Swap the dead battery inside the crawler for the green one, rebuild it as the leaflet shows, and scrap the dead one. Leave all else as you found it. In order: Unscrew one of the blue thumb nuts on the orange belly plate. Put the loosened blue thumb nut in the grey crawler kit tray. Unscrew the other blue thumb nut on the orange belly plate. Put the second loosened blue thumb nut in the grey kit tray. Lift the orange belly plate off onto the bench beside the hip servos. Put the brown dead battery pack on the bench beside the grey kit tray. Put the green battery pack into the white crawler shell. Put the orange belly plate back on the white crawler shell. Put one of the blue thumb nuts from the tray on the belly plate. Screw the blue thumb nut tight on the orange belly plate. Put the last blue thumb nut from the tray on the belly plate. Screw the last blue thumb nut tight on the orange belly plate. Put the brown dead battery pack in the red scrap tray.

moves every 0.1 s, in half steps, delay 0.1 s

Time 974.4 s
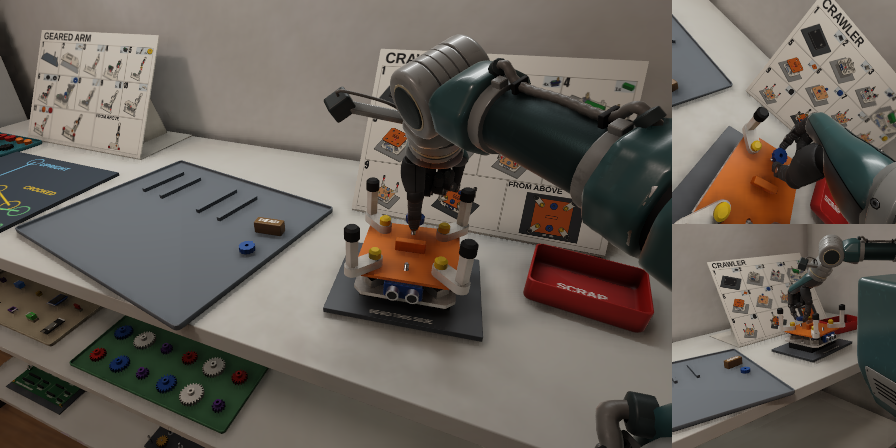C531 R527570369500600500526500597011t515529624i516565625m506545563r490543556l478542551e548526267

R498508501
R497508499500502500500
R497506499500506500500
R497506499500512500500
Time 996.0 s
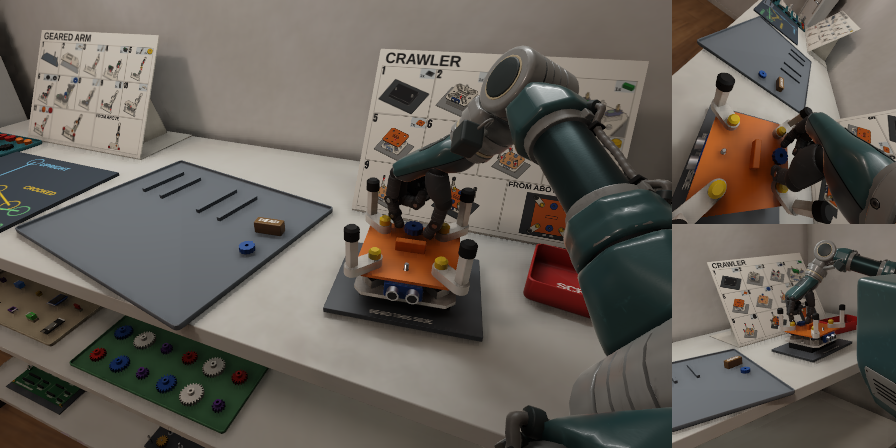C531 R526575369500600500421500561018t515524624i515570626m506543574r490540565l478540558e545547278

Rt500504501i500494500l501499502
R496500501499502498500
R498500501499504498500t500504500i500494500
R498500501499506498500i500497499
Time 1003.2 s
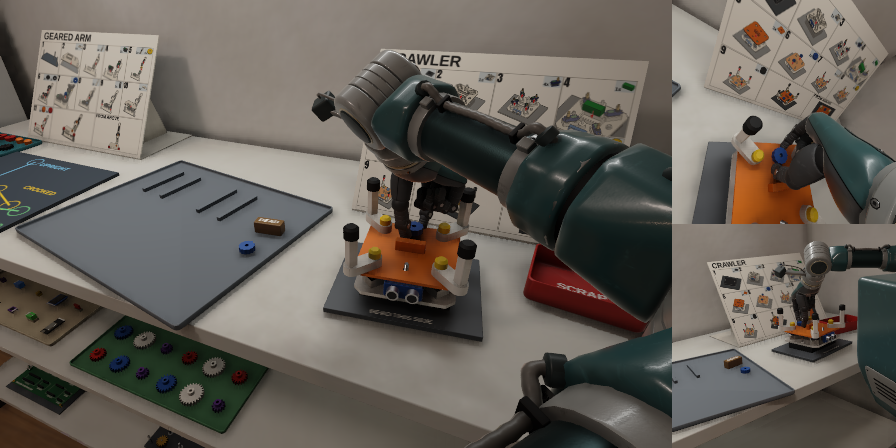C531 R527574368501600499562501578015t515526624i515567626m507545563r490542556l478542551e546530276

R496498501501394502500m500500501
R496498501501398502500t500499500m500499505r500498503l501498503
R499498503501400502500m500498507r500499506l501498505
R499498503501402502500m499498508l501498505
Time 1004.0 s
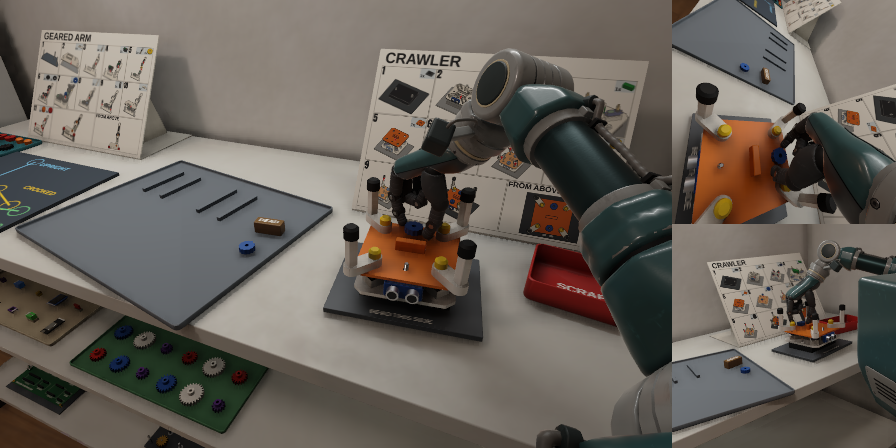C531 R526575369501600500430501571018t515524624i515570626m506543573r490540563l479539557e548545274

Rr500500502l500500502
Rr500500502
hold
Rt500505500i500494500
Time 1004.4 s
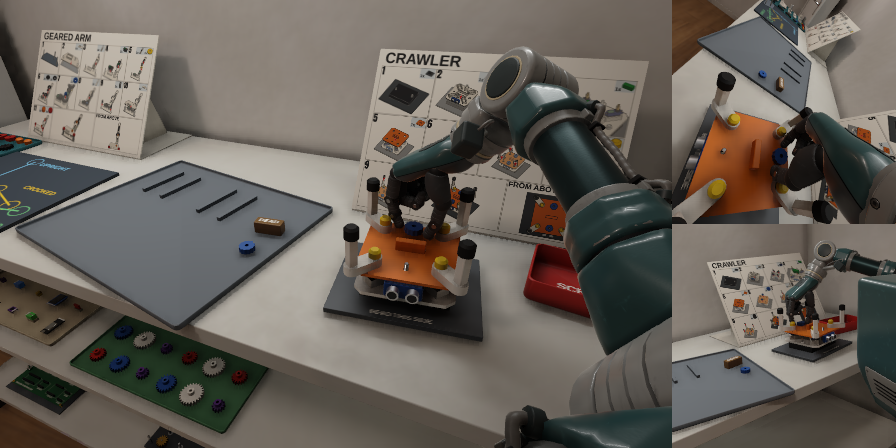C531 R526575369500600500421500561018t515524624i515570626m506543574r490540565l479539559e545547278

R498502501499502498500
R497502499499504498500t500505500i500494500
R497502499499506498500t500502499i500497499
R497502499500510500500t500507498i501492498m500501499r500500499l500500499
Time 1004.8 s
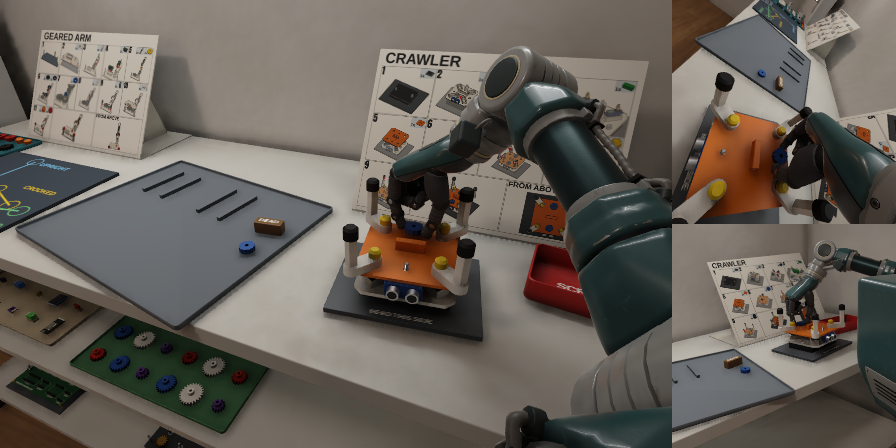C531 R526575369501600500422500562012t515527625i515566626m506543574r490540566l479539559e545547278

R498502501500518500500t501510497i502490497m500500497r500500497l501500497
R500502500500536500500t501511497i501490497
R500502500499568498500t502512497i502489497m500500497r500500497
R499502498500594500500t502513497i501489497m500500497r500500497l500500498
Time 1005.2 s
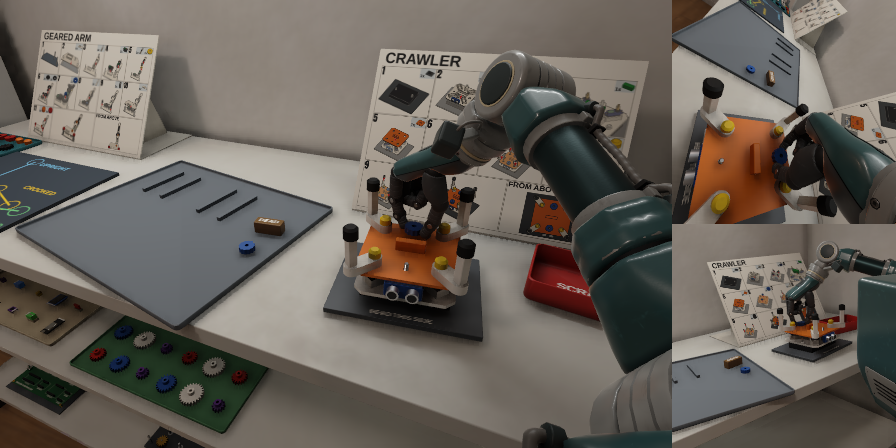C531 R527575369500600500435500576011t514528624i515564625m506543571r490540563l479539557e547547275

R497502499500602500500t503514497i502488497m500500497l500500498
R497502499502602499500t503515496i501486496m500500497r500500497l500501498
R496502500502604499500i502486496m500500497r500500497l501501498
R497502499500606500500
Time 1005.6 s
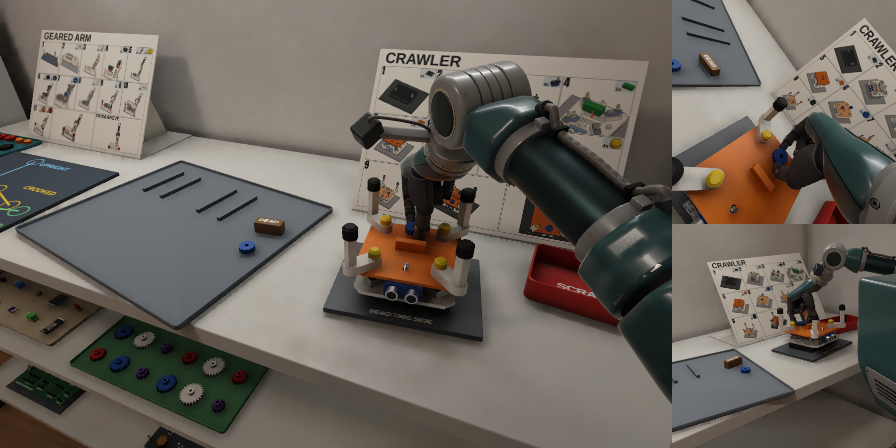C531 R527575369501600500500500600010t514528624i515563625m506543568r490540560l479540554e550543267

R496502500500610500500t504515496m500500497r500501498l500501498
R496502500499618498500
R495502498499614498500
R495502498499588498500t505515496m500501498r499501499l500501499
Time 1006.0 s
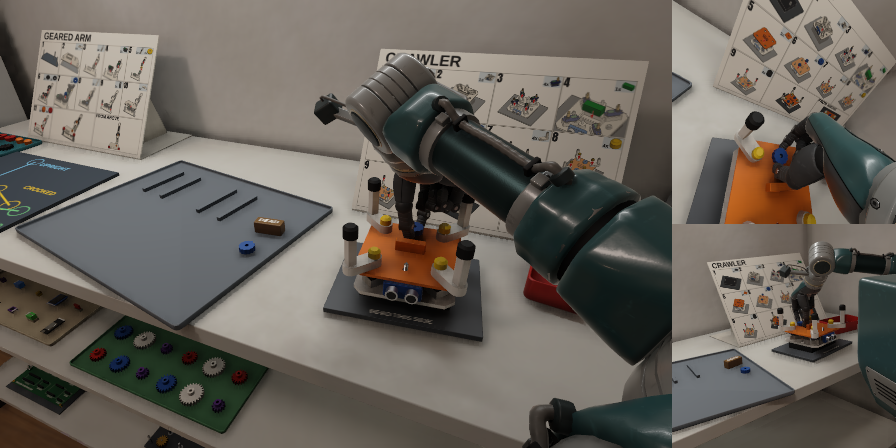C531 R527575368500600500571500570010t513528624i516564625m506544565r491541558l479541552e547539275

R495502498499560498500
R497502499497546499500
R496502500497542499500m500501499r500501499e475484536
R496502500497542499500e476468531
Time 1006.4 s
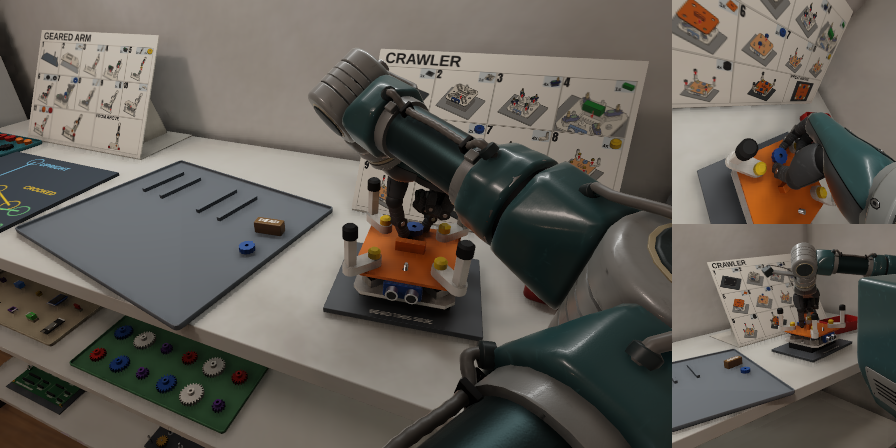C531 R527575368500600500594500534011t514528624i516564625m506545563r490542557l478542551e541538285

R496502500500536500500e478466526
R496502500500522500500
hold
hold
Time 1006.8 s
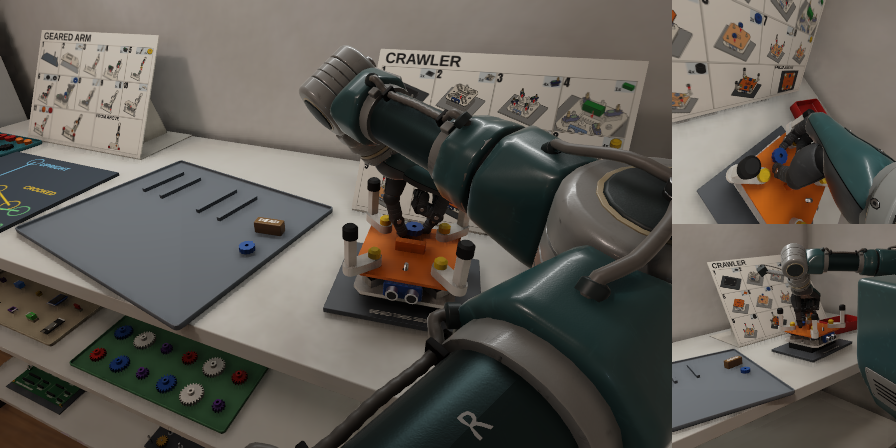C531 R527575368501600500599499514011t514528624i516564625m506545562r490542556l478542551e538532290

R496500500498488501500t505514496i501488496e503484492
R496500500498468501500t502506499i500494499e514476475
R496498501498430501500t499500500i501500500
R496498501498398501500t499499500i501501500
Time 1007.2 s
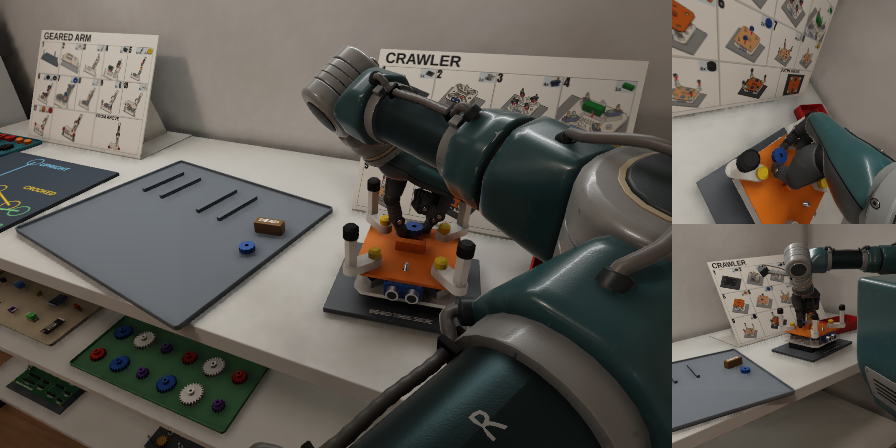C531 R527575368500600500596500529012t516528624i515565626m506545562r490542556l478542551e539529287

R498496501500378500500t499498500i501501500
R498496501500376500500t499497500i500502500
R498496501500384500500t499497500i500502500
R496498501500392500500
